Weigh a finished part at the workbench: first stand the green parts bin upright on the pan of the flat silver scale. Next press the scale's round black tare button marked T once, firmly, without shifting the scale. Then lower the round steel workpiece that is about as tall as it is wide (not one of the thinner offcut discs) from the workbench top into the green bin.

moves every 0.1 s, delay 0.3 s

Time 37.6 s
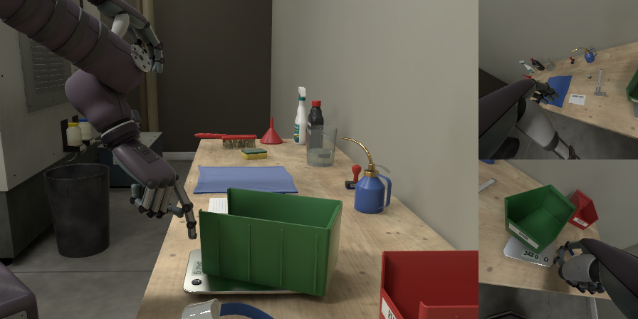C513 R461569430488599504594513468000t534588606i529617640m505531567r491529561l479530556e402467367 L443506495500600500430500429114t515524637i521391641m504391641r487390636l472389618e335468495

R497483500
hold
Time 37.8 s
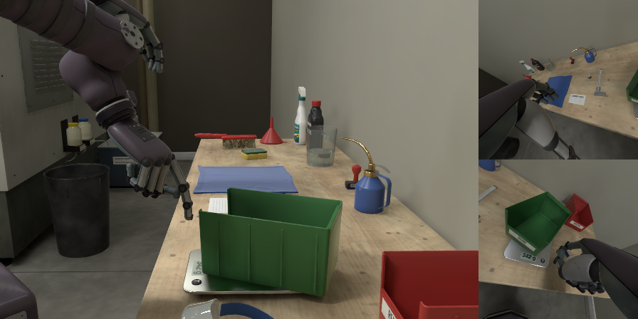C513 R460561430488599504594513468000t534588606i529617640m505531567r491529561l479530556e396468364 L443506495500600500430500429114t515524637i521391641m504391641r487390636l472389618e335468495

hold
hold
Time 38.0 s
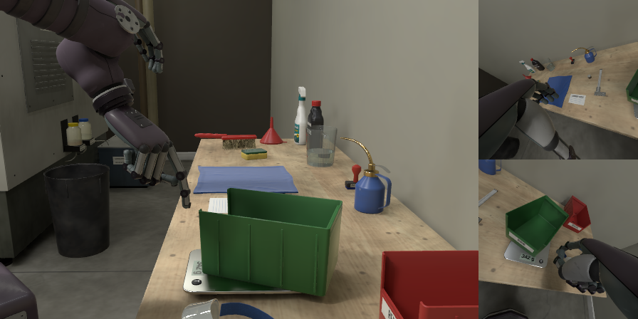C513 R460557430488599504594513468000t534588606i529617640m505531567r491529561l479530556e394469362 L443506495500600500430500429114t515524637i521391641m504391641r487390636l472389618e335468495

hold
Rt500498503
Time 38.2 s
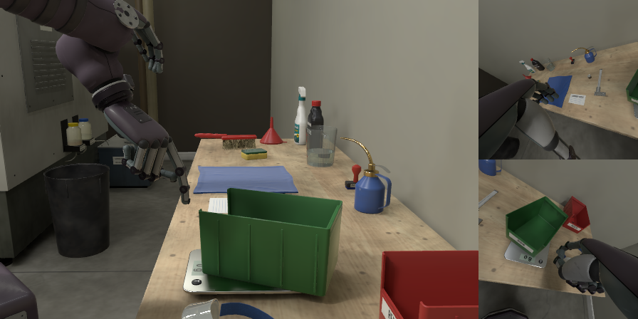C513 R459555430487599504594513468000t534588606i529617640m505531567r491529561l479530556e393469362 L443506495500600500430500429114t515524637i521391641m504391641r487390636l472389618e335468494

Rt499481519i498498500m500498513r500500501
Rt494445536i496495500m500512546r500501503l500500501
Rt487418531i495493500m500546566r500501505l500501503
Rt484421512m504570552r500502506l499501505
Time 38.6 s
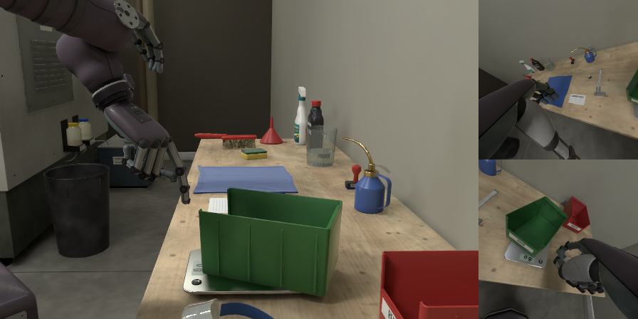C513 R459555430487599504594514468000t534588606i529617640m505531567r491529561l479530556e393469362 L443506495500600500430500429114t515524637i521391641m504391641r487390636l472389618e335468494

Rt487444496m503554522r500501505l499501505
Rt493470493m499531503r500501504
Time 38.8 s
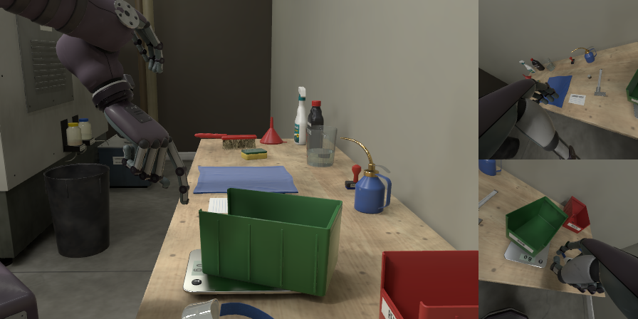C513 R459555430487599504594514468000t533565629i527614641m503530589r491530562l479530557e393469362 L443506495500600500430500429114t515524637i521391641m504391641r487390636l472389618e335468494

Rm499515500
Rr500501501
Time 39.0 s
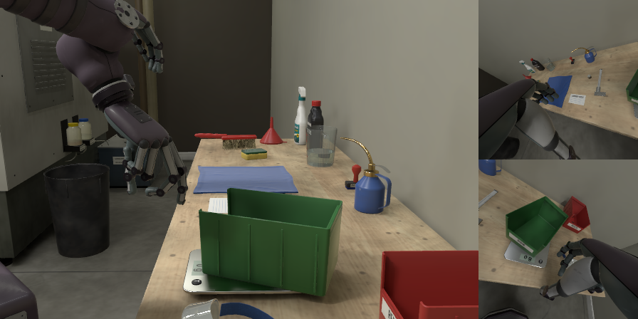C513 R459555430487599504594514468073t522505644i524610641m507575637r491531566l478531560e393469362 L443506495500600500430500429114t515524637i521391641m504391641r487390636l472389618e335468494

hold
R501499502t500511502i500488500m500489499
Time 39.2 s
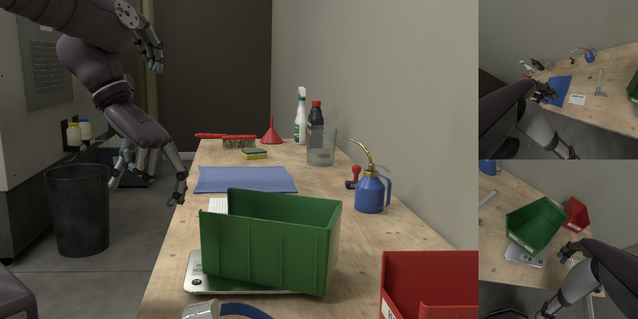C513 R459555430487599504594514468111t516479639i524610641m508600641r491531569l478531562e393469362 L443506495500600500430500429114t515524637i521391641m504391641r487390636l472389618e335468494

R505499507500498499500
R512500517501496498500t500514501i500488500m500488500
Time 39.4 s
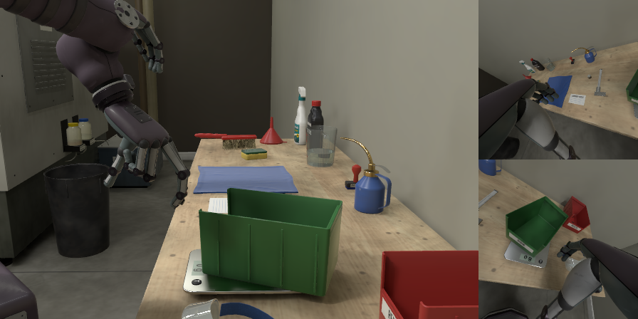C513 R459555430487599504594514468115t515475637i524610641m507608641r491532570l478532563e393469362 L443506495500600500430500429114t515524637i521391641m504391641r487390636l472389618e335468494

R520501528501493497500t500514500i500488500m500488500
R528501538501491495500t500513500i500488500m500488500
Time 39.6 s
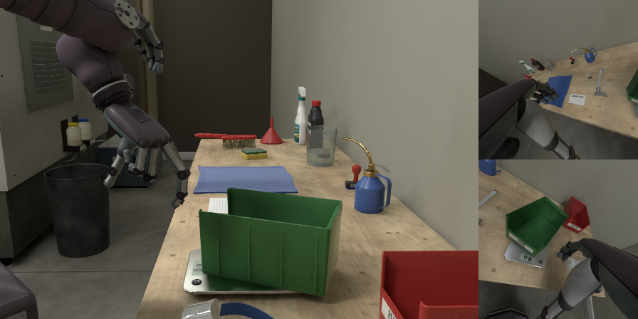C513 R459555430487599504594514468112t515479638i524606641m507605641r491532570l478532563e394469362 L443506495500600500430500429114t515524637i521391641m504391641r487390636l472389618e335468494

R535502546500490494500t500512500i500488500m500488500
R538502550501489493500t500511500i500488500m500488500
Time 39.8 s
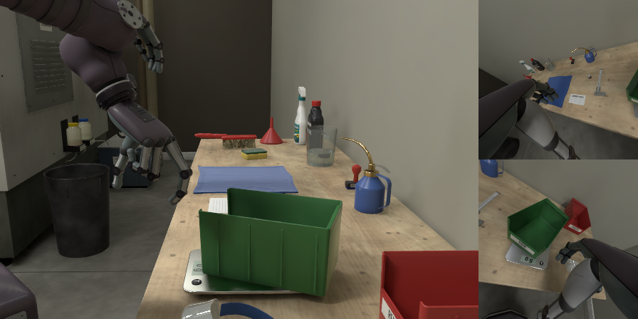C513 R461555431488599504594513469097t515486639i524598641m507598640r491532570l478532563e396469363 L443506495500600500430500429114t515524637i521391641m504391641r487390636l472389618e335468494

R540502553501488493500t500510500i500488500m500488500
R540502552501488493500t500507500i500489500m500489500
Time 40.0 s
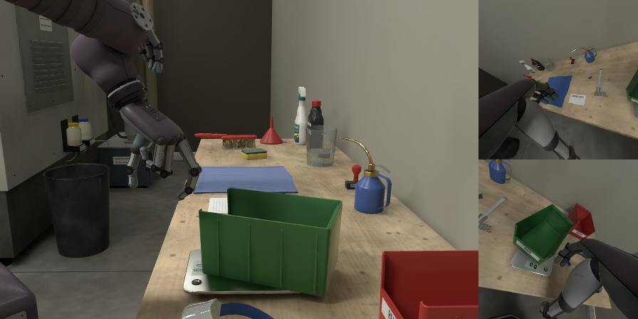C513 R465556436489599504596512473079t515496640i524590641m507590640r491532570l478532563e401468367 L443506495500600500430500429114t515524637i521391641m504391641r487390636l472389618e335468494

R540502553501487493500t500505500i500495500m500495500
R540502553501487493500t500504500i500497500m500497500
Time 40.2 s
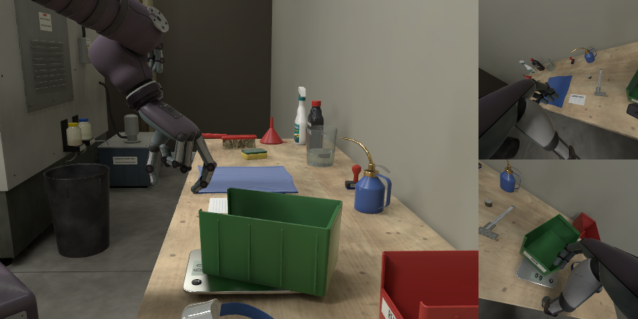C513 R473556447493600503598507481060t515505640i524580641m507580640r491532570l478532563e409467373 L443506495500600500430500429114t515524637i521391641m504391641r487390636l472389618e335468494

R540502552501488493500t500501500i499496499m500496499r500500499l500500499
R540502552501488492500t500498500i500499500m500499500r499500500l501500500
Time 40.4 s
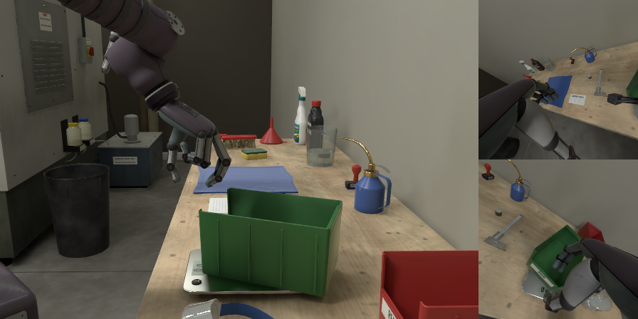C513 R481557456496600503599504488047t515511640i524572641m507572640r491532570l478532563e417467380 L443506495500600500430500429114t515524637i521391641m504391641r487390636l472389618e335468494

R540502552502488492500t500501500i500499500m500499500r500500501l500500501
R540502552502488492500t501512498i500495499m500495499r500500498l500500498
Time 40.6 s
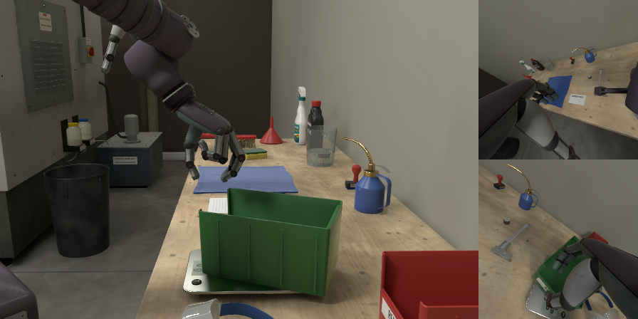C513 R487557462499600503600501494043t515513640i524570641m507570640r491532570l478532563e424469386 L443506495500600500430500429114t515524637i521391641m504391641r487390636l472389618e335468494

R540502552501487493500t500501500i500501500m500501500r501500500l499500500
R540502552501488493500t500498501r500500501
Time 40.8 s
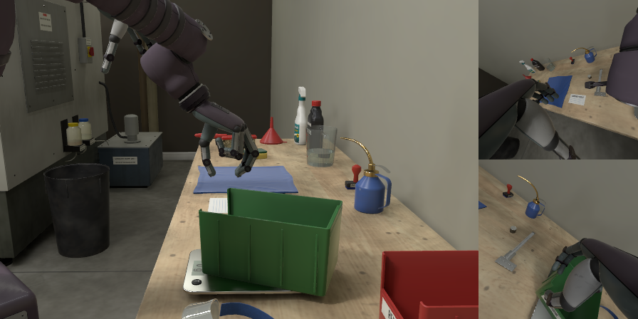C513 R496558474503600503600497503040t515513640i523568640m507568640r491532570l478532562e430471393 L443506495500600500430500429114t515524637i521391641m504391641r487390636l472389618e335468494

R541502552501488493500t499495501i500503501l500500501
R541501552502488492500
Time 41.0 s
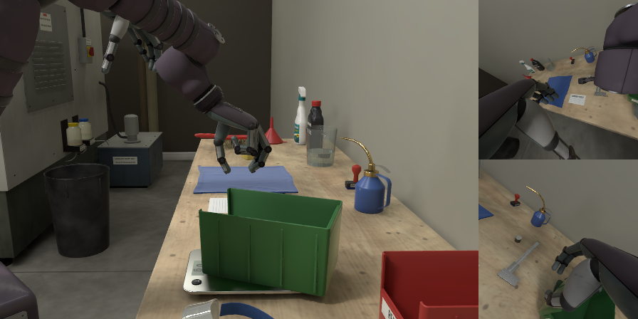C513 R503558483507600504599492510035t515517639i524567640m507567640r491532570l478532562e435474399 L443506495500600500430500429114t515524637i521391641m504391641r487390636l472389618e335468494

R541501551502487492500
R541503551502487492500
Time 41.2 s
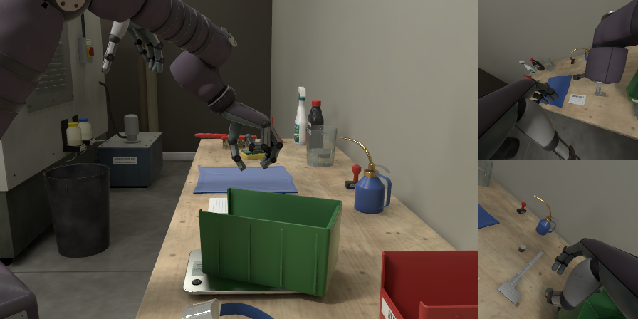C513 R509559490509599505598490516035t515518639i524567640m507567640r492532569l477531562e441477406 L443506495500600500430500429114t515524637i521391641m504391641r487390636l472389618e335468494

R540507550501488493500
R537518546501489493500
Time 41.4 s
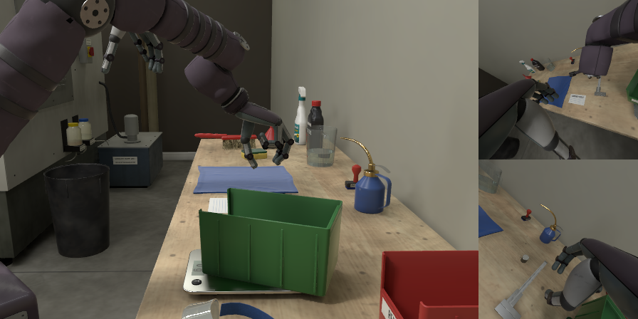C513 R519559501514599506596485524039t515515640i524569641m507569640r491532570l478532562e446482412 L443506495500600500430500429114t515524637i521391641m504391641r487390636l472389618e335468494

R530533538501491494500
R521546525501494495500
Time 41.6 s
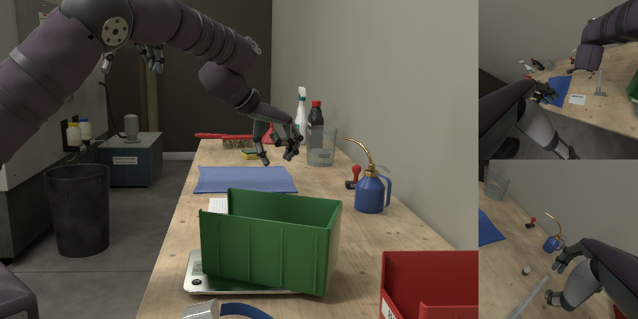C513 R524560508516598508594482530039t515515640i524569641m507569640r491532571l478532562e450488418 L443506495500600500430500429114t515524637i521391641m504391641r487390636l472389618e335468494

R511551514
R504545505
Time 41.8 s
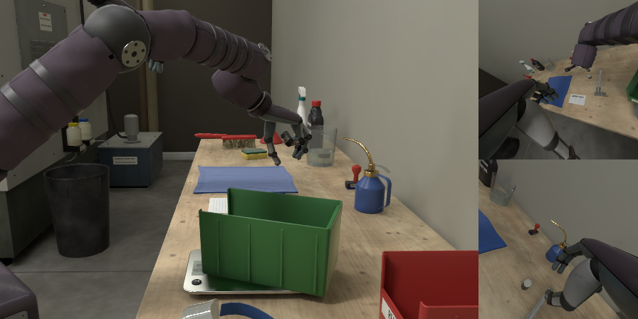C513 R533562518520598509590478538039t515515640i524569641m507569640r491532571l478532562e455495424 L443506495500600500430500429114t515524637i521391641m504391641r487390636l472389618e335468494

R500535501501499499500
R499521500
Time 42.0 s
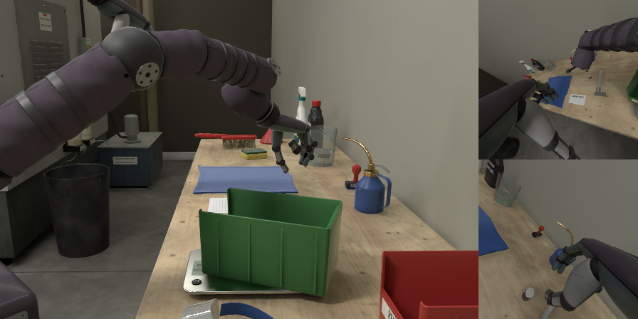C513 R538570524522597510587476542039t515515640i524569641m507569640r491532571l478532562e458502429 L443506495500600500430500429114t515524637i521391641m504391641r487390636l472389618e335468494

hold
hold
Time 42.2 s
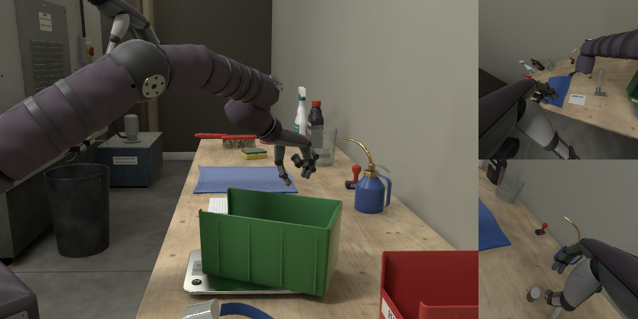C513 R539577525523597511587475543039t515515640i524569641m507569640r491532571l478532562e460506431 L443506495500600500430500429114t515524637i521391641m504391641r487390636l472389618e335468494

hold
hold
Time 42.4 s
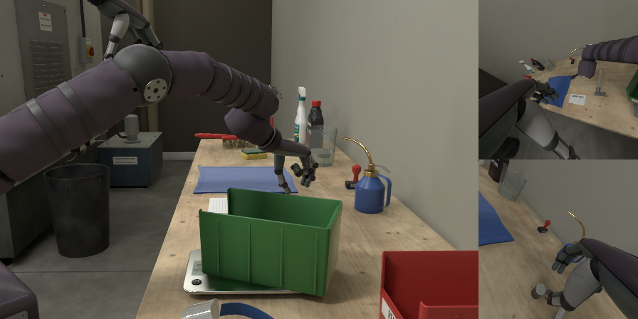C513 R539584525523597511586474543039t515515640i524569641m507569640r491532571l478532562e460507432 L443506495500600500430500429114t515524637i521391641m504391641r487390636l472389618e335468494

R499499500
R499500500
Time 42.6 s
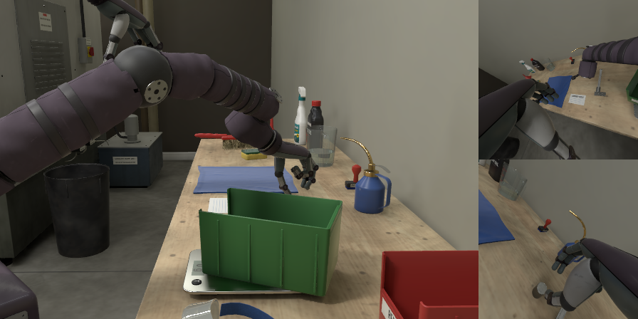C513 R539584525523597511586474543039t515515640i524569641m507569640r491532571l478532562e460508432 L443506495500600500430500429114t515524637i521391641m504391641r487390636l472389618e335468494

R499504500
R498508500
R498514500
R498519500
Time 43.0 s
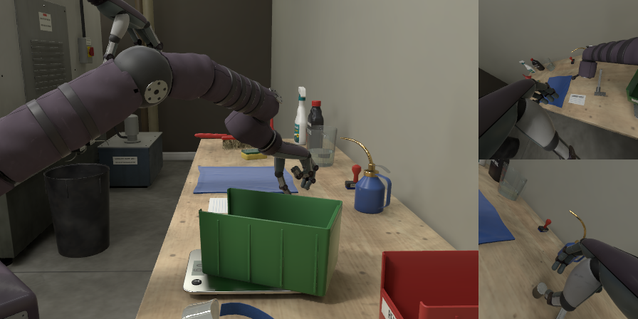C513 R539585525523597511586474543039t515515640i524569641m507569640r491532571l478532562e460508432 L443506495500600500430500429114t515524637i521391641m504391641r487390636l472389618e335468494

R498522500
R499522500t500506500i500495500m500496501
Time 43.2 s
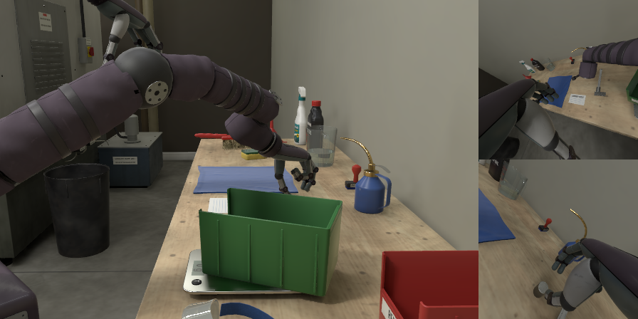C513 R539586525523597511586474543039t515515640i524569641m507569640r491532571l478532562e460508433 L443506495500600500430500429114t515524637i521391641m504391641r487390636l472389618e335468494

R498518501
R498515501t500506500i500495500m500495500
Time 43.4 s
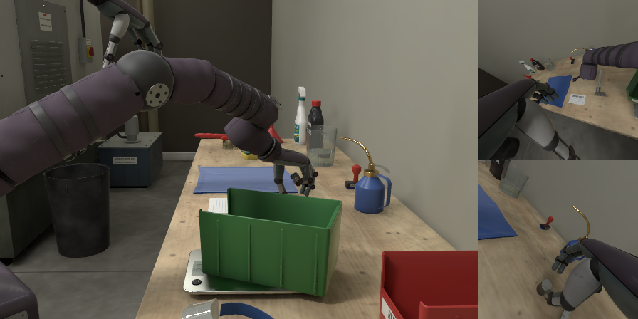C513 R539589526523597512586474543039t515515640i524569641m507569640r491532571l478532562e461509433 L443506495500600500430500429114t515524637i521391641m504391641r487390636l472389618e335468494

R499508500t500505500i500495500m500494500
Rt500504500i500495500m500494500
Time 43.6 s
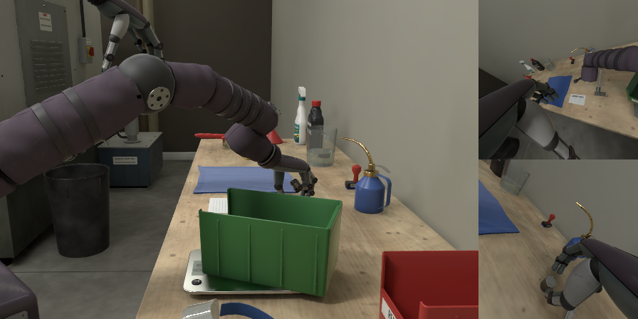C513 R539594526523597511586474543034t515518640i524566641m507567641r491532571l478532562e461511435 L443506495500600500430500429114t515524637i521391641m504391641r487390636l472389618e335468494

R499500499t500499500i500494500m500495500
Rt500502499i500499499m500498499
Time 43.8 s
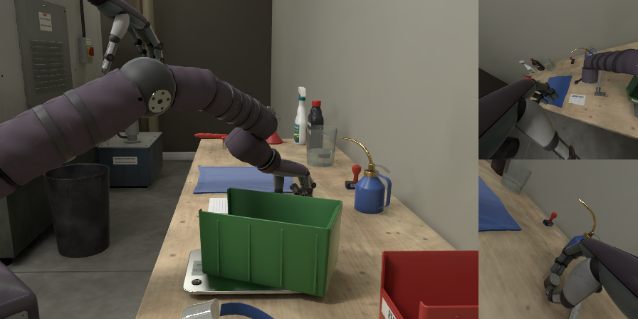C513 R539597526523597512586474543027t515521640i524563641m507564641r491532571l478532562e461512436 L443506495500600500430500429114t515524637i521391641m504391641r487390636l472389618e335468494

Rt501508498i499498498m500497498r500500498l500500498
Rt501514497i499496498m499496497r500500496l500500497
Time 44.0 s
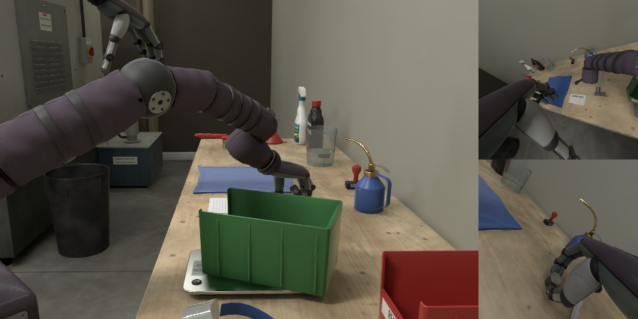C513 R539597526523597512586474543024t515522640i524560641m507561641r491532571l478532562e461513436 L443506495500600500430500429114t515524637i521391641m504391641r487390636l472389618e335468494

Rt501514497i499494498m499494497l500500497
Rr500500496l500501497
Rr500501496l500501497
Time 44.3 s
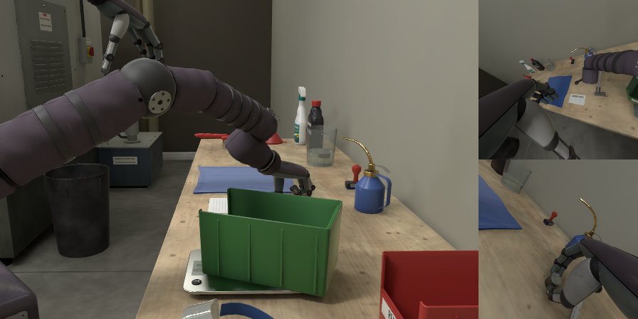C513 R539597526523597511586474543023t515523639i524560640m507560641r491532570l478532562e461513436 L443506495500600500430500429114t515524637i521391641m504391641r487390636l472389618e335468494

Rl500501497
Rr500501497l500501497
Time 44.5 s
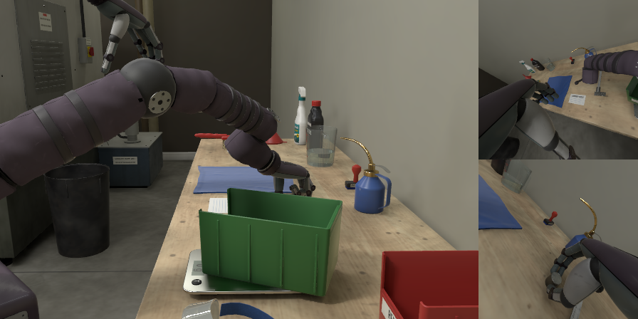C513 R539597526523597511586474543021t515524639i524559640m506560640r491532567l478532560e461513436 L443506495500600500430500429114t515524637i521391641m504391641r487390636l472389618e335468494

Rr500501497l500501497
hold
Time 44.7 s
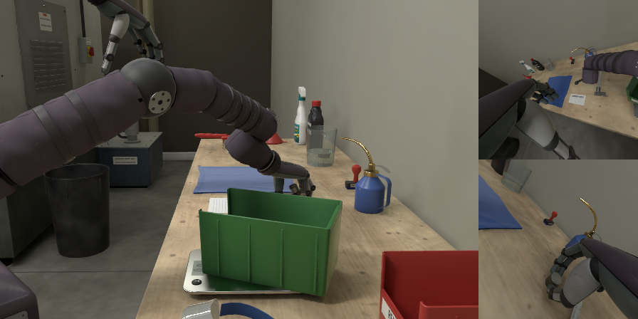C513 R539597526523597511586474543021t515524639i524559640m506560640r491533564l478532558e461513436 L443506495500600500430500429114t515524637i521391641m504391641r487390636l472389618e335468494

Rr500501497l500501498
R499498500
